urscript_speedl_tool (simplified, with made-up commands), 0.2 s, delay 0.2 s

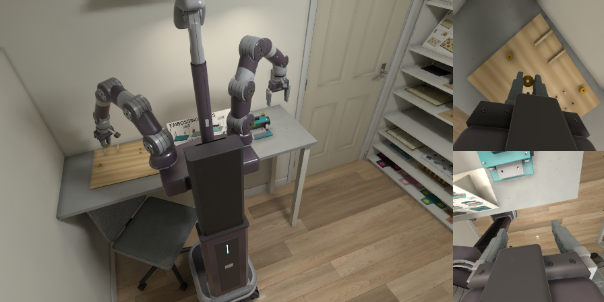R 235 765 1299, 1 100 0, 94 -1 34, 94. L -739 944 1221, -28 94 18, 55 0 84, 24. Base. Camera 1094, -3 65 76, 100 5 0

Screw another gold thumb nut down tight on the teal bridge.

right: speedl(in_tool([0.000, 0.000, 0.000, 0.00, 0.00, 0.00]), a=5)
right: rq_move(1)
left: speedl(in_tool([-0.157, -0.016, -0.107, 0.00, -0.26, 0.04]), a=5)
left: rq_move(254)
set_base([0.000, 0.000, 0.00])
